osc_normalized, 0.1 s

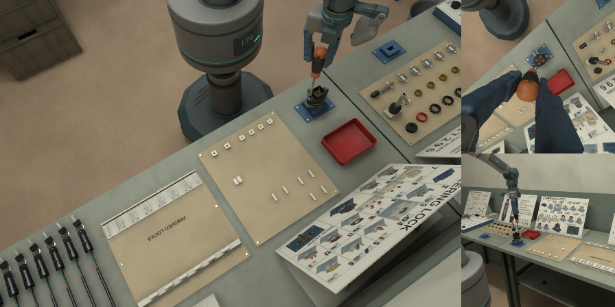R 523 -109 241, 3 0 -100, 93 36 3, 31. Camera 792 -682 964, -33 28 -90, 72 69 -5

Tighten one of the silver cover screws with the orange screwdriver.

[0.001, -0.002, 0.000, -0.001, -0.002, -0.051, 1.00]
